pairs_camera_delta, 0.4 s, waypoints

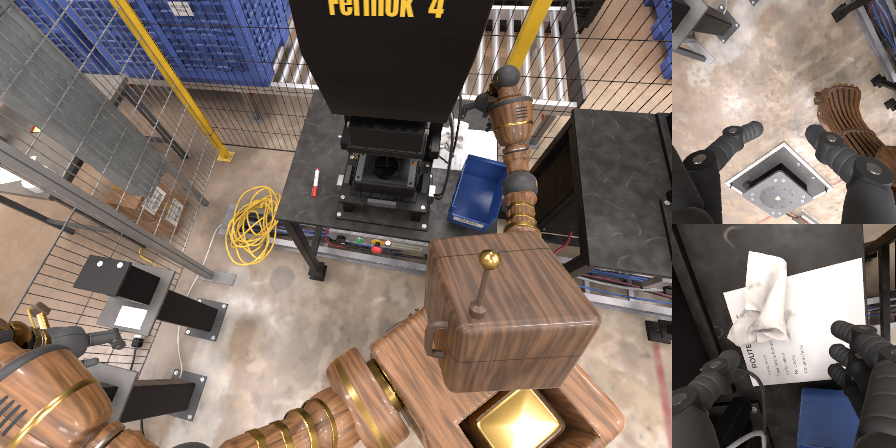R 536 -397 1233, 2 24 97, 94 32 -10, 85, tips 0 -52 145, 23 50 147, 0 50 147, -23 50 147. L -465 260 649, 11 41 90, 83 -53 14, 39, tips 0 30 145, 23 -103 129, 0 -27 147, -23 -103 129. Camera 1161, -11 -41 -90

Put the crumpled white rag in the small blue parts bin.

R: position x=-29 y=+10 z=+27 rotation rx=-2.1 ry=-0.6 rz=-8.5 grip=+1 thumb thumb_x=+0 thumb_y=-1 thumb_z=+0 index index_x=+0 index_y=+0 index_z=+0 middle middle_x=+0 middle_y=+0 middle_z=+0 ring ring_x=+0 ring_y=+0 ring_z=+0 | L: position x=+0 y=+0 z=+0 grip=+1 thumb thumb_x=+0 thumb_y=-1 thumb_z=-1 index index_x=+0 index_y=+0 index_z=+1 middle middle_x=+0 middle_y=+0 middle_z=+0 ring ring_x=+0 ring_y=+0 ring_z=+1
